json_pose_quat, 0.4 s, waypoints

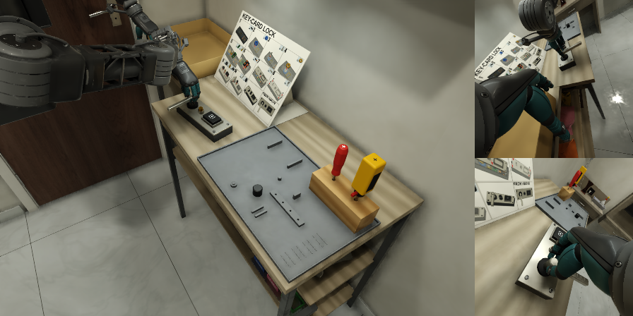R 485 93 76, 0 0 -100, 16 -99 0, 14, tips 15 31 124, 24 60 125, 6 61 125, -10 41 58. L 453 394 149, 0 0 -100, -42 91 0, 96, tips 15 12 123, 21 -106 124, 4 -106 125, -13 -107 122. Base. Camera 93 -871 783, 37 60 -71, 85 -53 -1
{"right": {"position": [0.485, 0.093, 0.076], "rotation": [0.000, -0.997, -0.078, 0.000], "gripper": 0.014, "thumb": [0.015, 0.031, 0.124], "index": [0.024, 0.060, 0.125], "middle": [0.006, 0.061, 0.125], "ring": [-0.010, 0.041, 0.058]}, "left": {"position": [0.453, 0.394, 0.149], "rotation": [0.001, 0.218, -0.976, 0.002], "gripper": 0.096, "thumb": [0.015, 0.012, 0.123], "index": [0.021, -0.106, 0.124], "middle": [0.004, -0.106, 0.125], "ring": [-0.013, -0.107, 0.122]}, "base": [0.000, 0.000, 0.000]}

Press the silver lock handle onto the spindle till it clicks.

{"right": {"gripper": 0.016, "thumb": [0.015, 0.029, 0.124], "index": [0.024, 0.062, 0.125], "middle": [0.006, 0.063, 0.126], "ring": [-0.010, 0.043, 0.056]}}
